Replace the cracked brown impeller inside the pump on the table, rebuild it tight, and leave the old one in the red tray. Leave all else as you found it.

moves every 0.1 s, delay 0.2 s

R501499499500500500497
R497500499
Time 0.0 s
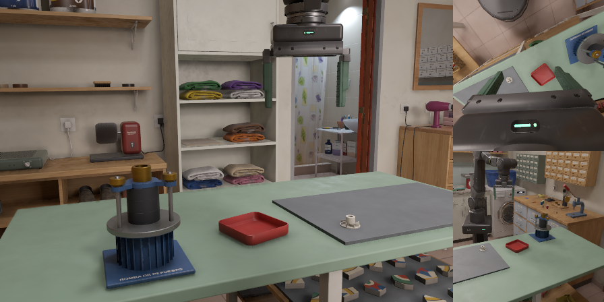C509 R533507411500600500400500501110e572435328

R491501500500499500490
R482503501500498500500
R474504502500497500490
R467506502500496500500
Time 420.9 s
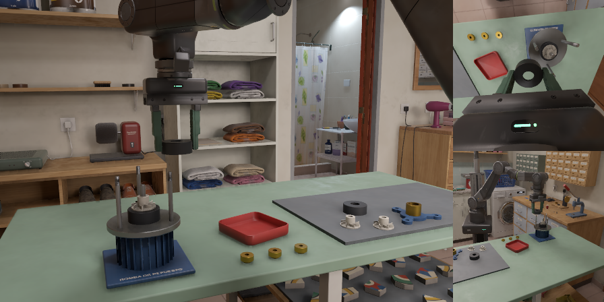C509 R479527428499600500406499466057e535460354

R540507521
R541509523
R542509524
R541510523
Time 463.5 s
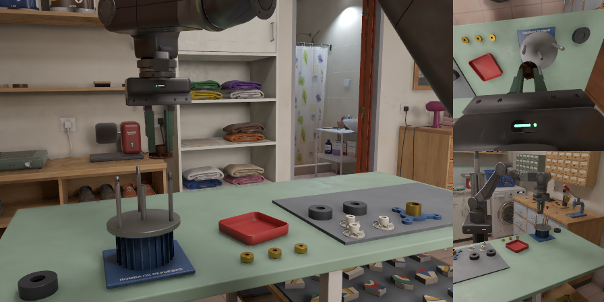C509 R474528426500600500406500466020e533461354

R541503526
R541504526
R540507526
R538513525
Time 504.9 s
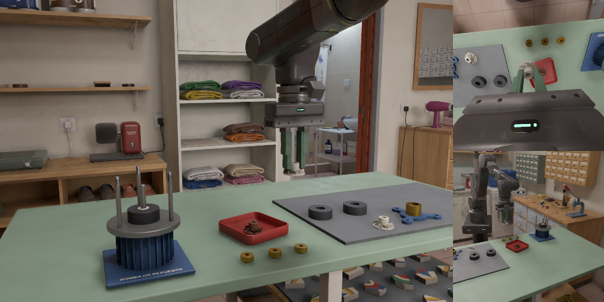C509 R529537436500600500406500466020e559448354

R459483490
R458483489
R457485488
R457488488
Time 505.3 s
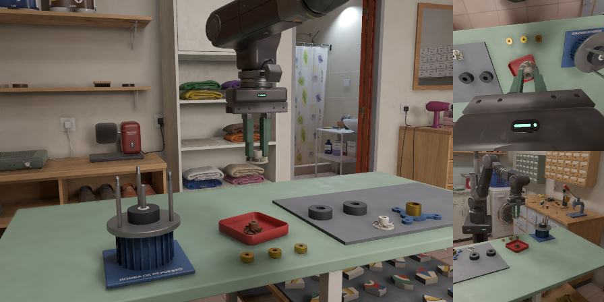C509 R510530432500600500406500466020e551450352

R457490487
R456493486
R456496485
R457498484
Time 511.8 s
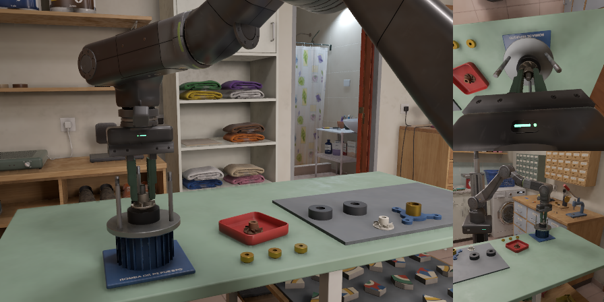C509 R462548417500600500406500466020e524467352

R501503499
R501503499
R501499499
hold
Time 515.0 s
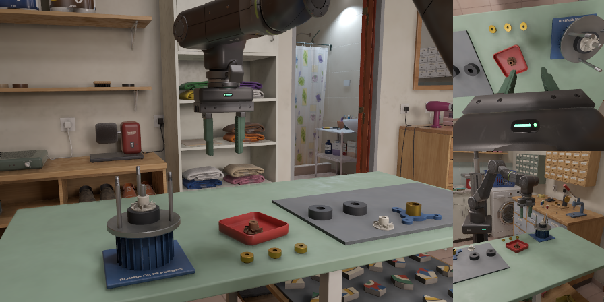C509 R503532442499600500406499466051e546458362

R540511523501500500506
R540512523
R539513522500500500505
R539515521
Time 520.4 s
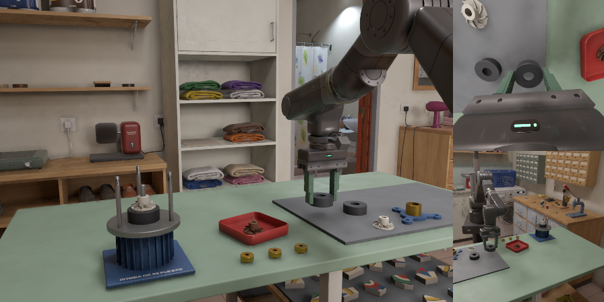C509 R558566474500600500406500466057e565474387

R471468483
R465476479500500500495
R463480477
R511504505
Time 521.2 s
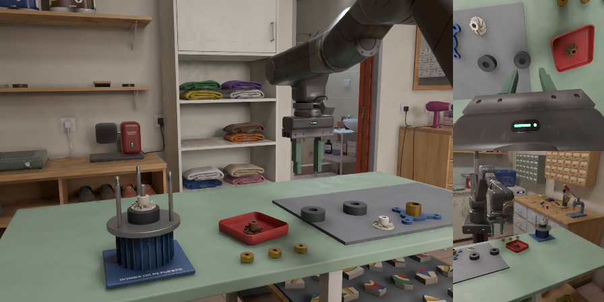C509 R548549469500600500406500466044e562467380

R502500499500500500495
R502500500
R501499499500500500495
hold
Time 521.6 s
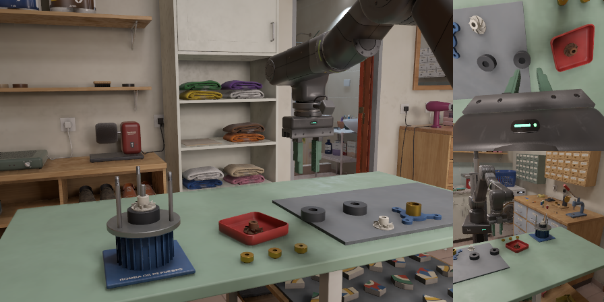C509 R547548469500600500406500466034e562467379

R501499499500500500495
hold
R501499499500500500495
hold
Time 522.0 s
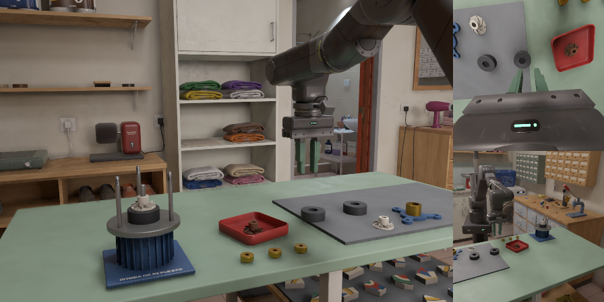C509 R548548469500600500406500466024e562467380

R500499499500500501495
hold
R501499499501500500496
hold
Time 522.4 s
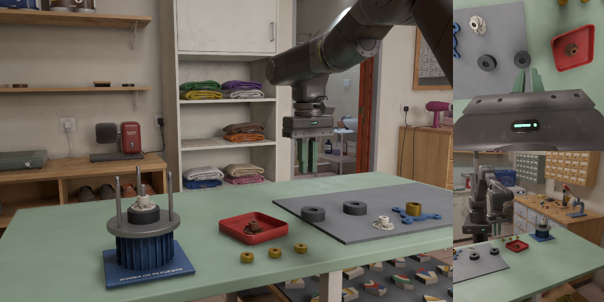C509 R547548469500600500406500466014e562467380

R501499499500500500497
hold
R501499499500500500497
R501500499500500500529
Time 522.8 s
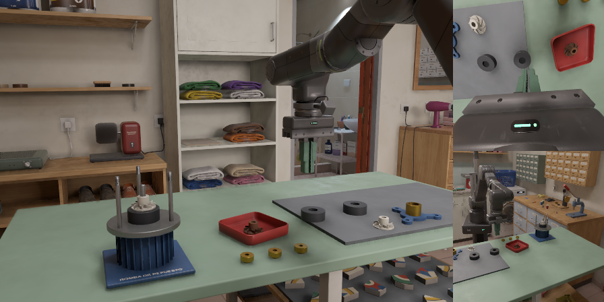C509 R548548469500600501406500466004e562466379

R502504500
R505509502500500500540
R507513503500500500540
R508517503500500500540
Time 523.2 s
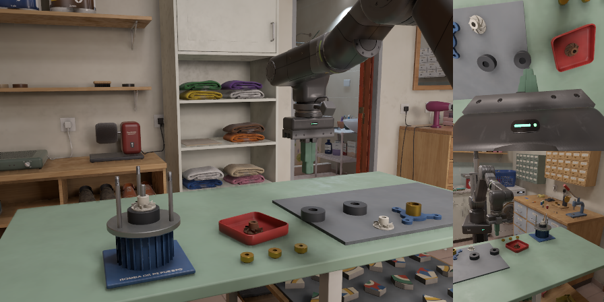C509 R548550469500600500406500466000e562467380

R508521504500500500540
R508523503500500500527
R506523502
R503520500
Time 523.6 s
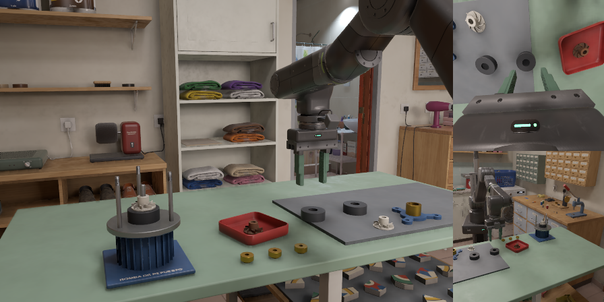C509 R551557471500600500406500466063e562470383

R501516500
R501512499500500501500
R501508499
R501503499
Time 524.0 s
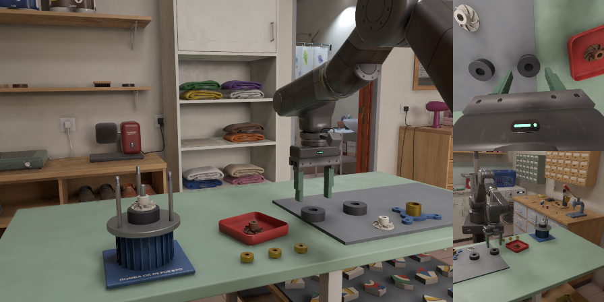C509 R552567472500600500406500466069e562474386

hold
hold
R500504499500500500503
R500509498500500500497
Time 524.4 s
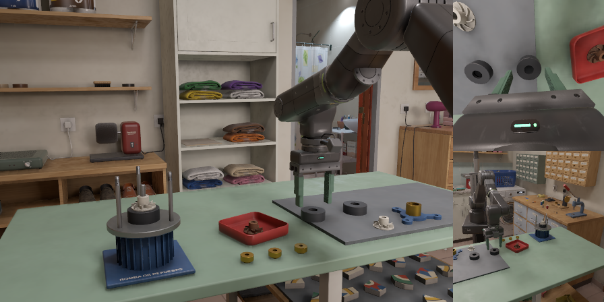C509 R552569472499600500406499466069e562474387

R500511498
R500511499501500500496
R500511499501500500495
R500510499
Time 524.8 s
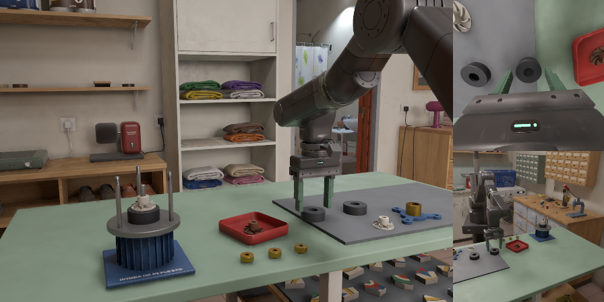C509 R552572472499600500406499466072e562475387

hold
R501501499
R501499499500500500500
hold
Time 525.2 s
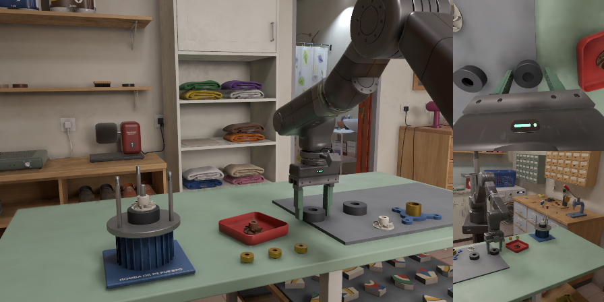C509 R552576472499600500406500466067e561477388

hold
hold
R500499499500500500492
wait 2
R501499499500500500492
hold
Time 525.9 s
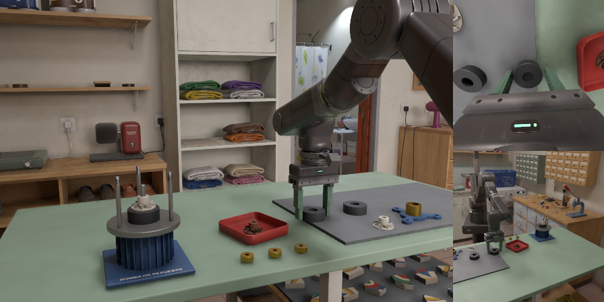C509 R552576472500600500406500466059e561477388

R501499499500500500492
hold
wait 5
R500494499
R500488499
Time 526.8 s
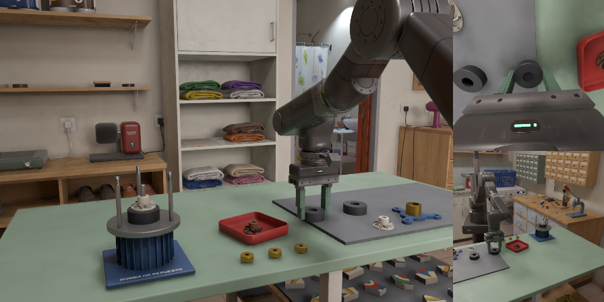C509 R552576472500600500406500466056e561477388

R500481499
R500476498
R497471496
R493469494
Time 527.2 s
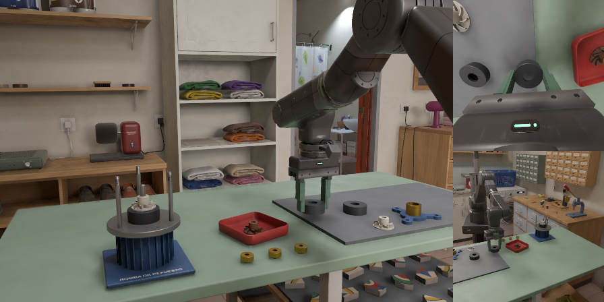C509 R552569471500600500406500466056e562474386

R487471490
R481475488
R476480485
R474484484
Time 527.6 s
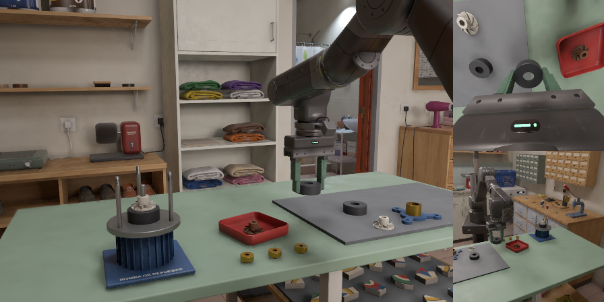C509 R546557468500600500406500466056e560468381

R473485483
R474484482
R475484482
R475485482
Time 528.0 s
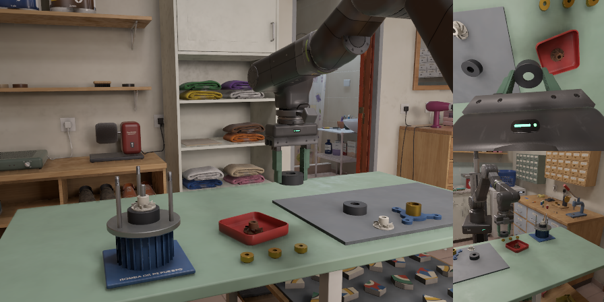C509 R534550460500600500406500466056e556464374

R475485483
R475484483
R475484483
R474485484
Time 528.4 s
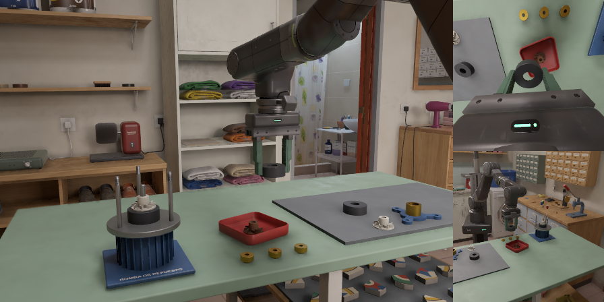C509 R522543453500600500406500466056e552460368

R473485484
R472484484
R473484484
R474485484
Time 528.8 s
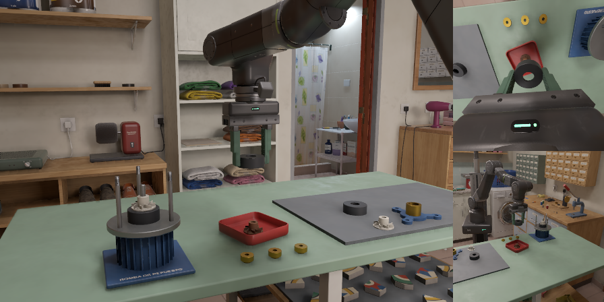C509 R510537446500600500406500466056e547459363

R474487483
R474488482
R474489482
R474491482
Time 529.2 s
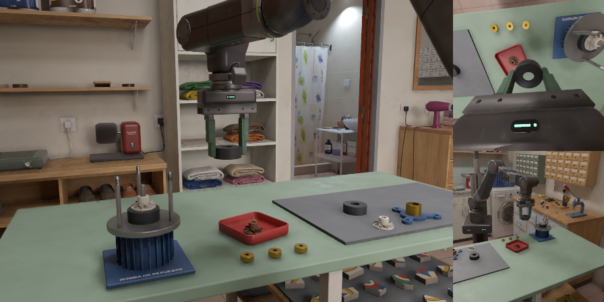C509 R498531439500600500406500466056e543458359

R473493482
R472494482
R472496482
R472497481
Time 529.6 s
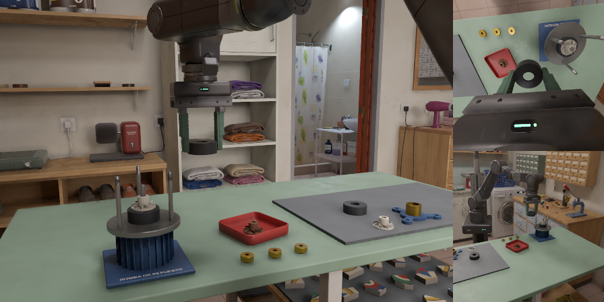C509 R487528432500600500406500466056e539458356

R472498480
R472498480
R472499480
R473501481
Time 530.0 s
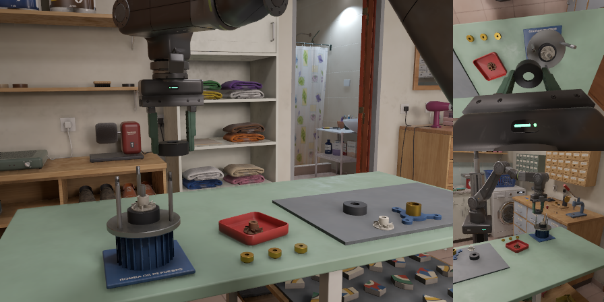C509 R474528424500600500406500466056e533460352

R480510486
R489519491
R495521496
R499517498
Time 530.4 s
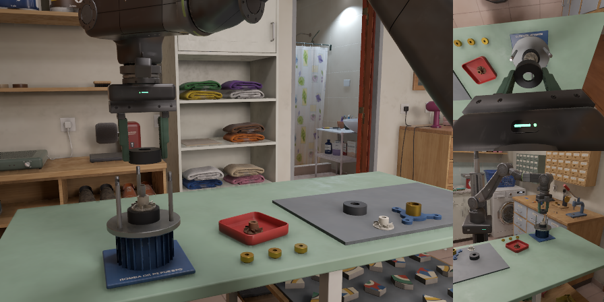C509 R463533417500600500406500466056e526463350

R500511499
R501506499
R501502500
hold
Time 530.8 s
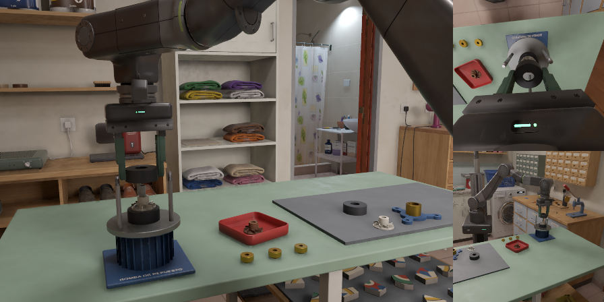C509 R462538416500600500406500466056e525464350

R501499499
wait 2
R501501499
R501503499
R501504499
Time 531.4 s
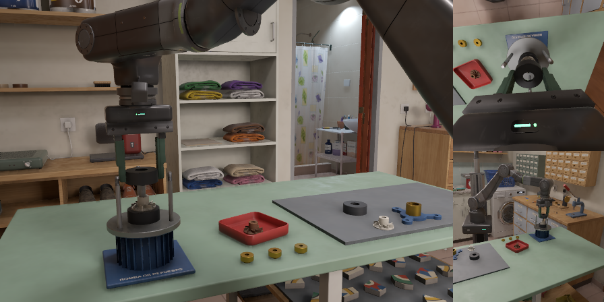C509 R462539417500600500406500466056e525465350

R501503499
R501502499
R501502499
R501503499
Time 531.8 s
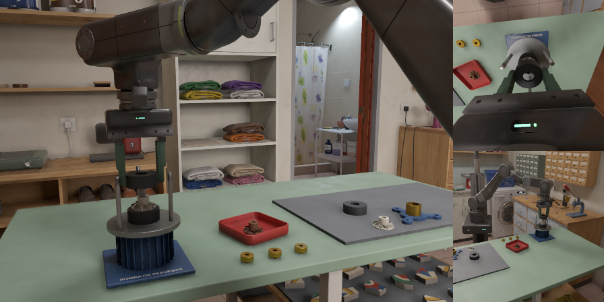C509 R462541417500600500406500466056e525465350

R501503499
R501502500
R500502500
R500503499
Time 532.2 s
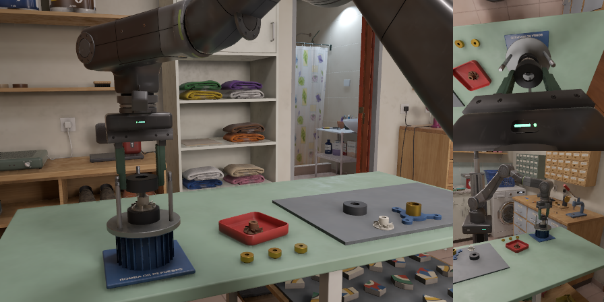C509 R462543417500600500406500466056e525465351

R501503499
R501503499
R501503499
R501503499
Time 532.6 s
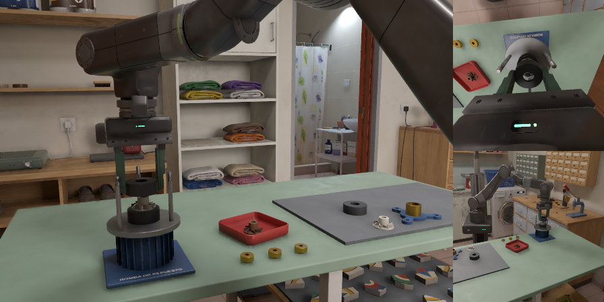C509 R462544417500600500406500466056e524466351

R501503499
R501503499
R501503499
R501503499
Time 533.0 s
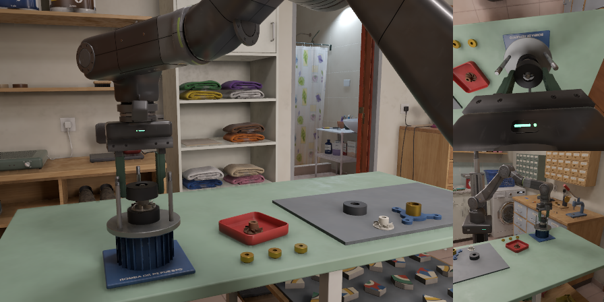C509 R461546417500600500406500466056e524466351

R501503499
R501503499
R501503499
R501503499
